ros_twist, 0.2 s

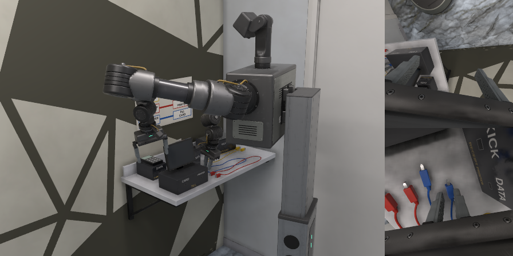R 445 -308 28, 24 -9 -97, 91 -33 26, 20. L 444 214 266, 5 -24 -97, 63 76 -15, 110. Base. Camera -385 1411 784, 45 -85 -27, -89 -46 -3

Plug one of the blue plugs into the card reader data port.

right_twist: {linear: {x: -0.001, y: 0.000, z: -0.018}, angular: {x: 0.00, y: 0.00, z: 0.00}}
right_gripper: {position: 0.020}
left_twist: {linear: {x: 0.000, y: 0.000, z: 0.000}, angular: {x: 0.00, y: 0.00, z: 0.00}}
left_gripper: {position: 0.110}
cmd_vel: {linear: {x: 0.000, y: 0.000}, angular: {z: 0.00}}
